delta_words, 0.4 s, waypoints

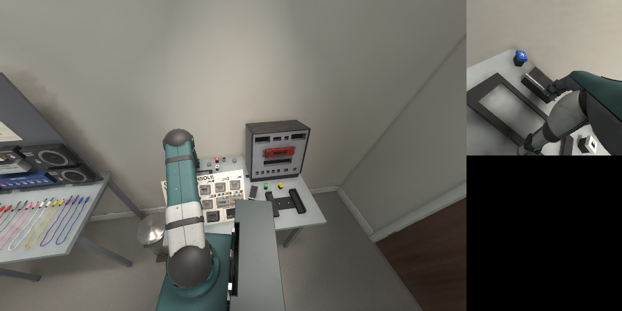R -271 844 700, -5 100 0, -17 0 99, 94, tips 15 -8 124, 21 101 125, 4 101 126. Base. Head -86 45. Camera 902, 0 70 71, 100 0 0

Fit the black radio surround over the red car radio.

R right 1 down 43 tipaway 0t500500500i500501500m500500500 B500500500 E500500
